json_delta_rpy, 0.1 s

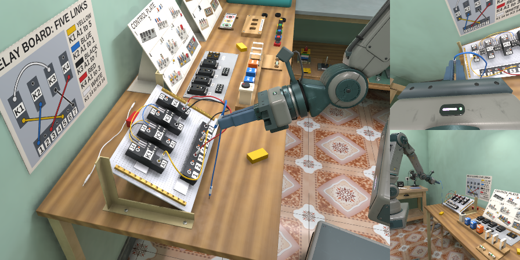R 493 341 294, 83 42 -38, 30 -89 -34, 5. Base. Camera 298 831 708, 36 -68 -64, -88 -47 -1

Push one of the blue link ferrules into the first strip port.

{"arm": {"position": {"x": 8.6, "y": -5.3, "z": -25.9}, "rotation": {"roll": -2.9, "pitch": -2.7, "yaw": -0.6}, "grip": 0.00}}
